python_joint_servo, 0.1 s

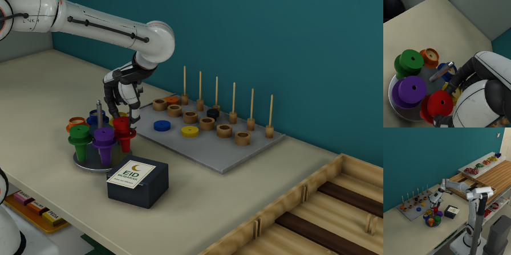R joints 11 5 108 15 88 -139, 523 53 133, 7 3 -100, 6 100 3, 26, tips 21 35 176, 22 101 178, 9 64 89, -15 61 79, -31 60 72. Torso joints 426. Base. Camera -351 -1011 779, 66 61 -44, 68 -73 0
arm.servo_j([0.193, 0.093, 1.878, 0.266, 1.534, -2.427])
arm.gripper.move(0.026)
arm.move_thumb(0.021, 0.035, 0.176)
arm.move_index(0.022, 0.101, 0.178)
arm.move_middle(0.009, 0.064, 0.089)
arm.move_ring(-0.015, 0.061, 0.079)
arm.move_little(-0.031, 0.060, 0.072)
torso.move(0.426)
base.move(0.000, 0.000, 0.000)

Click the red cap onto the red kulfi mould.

arm.servo_j([0.190, 0.108, 1.866, 0.257, 1.543, -2.419])
arm.gripper.move(0.012)
arm.move_thumb(0.024, 0.057, 0.171)
arm.move_index(0.025, 0.078, 0.172)
arm.move_ring(-0.015, 0.062, 0.079)
arm.move_little(-0.030, 0.059, 0.073)
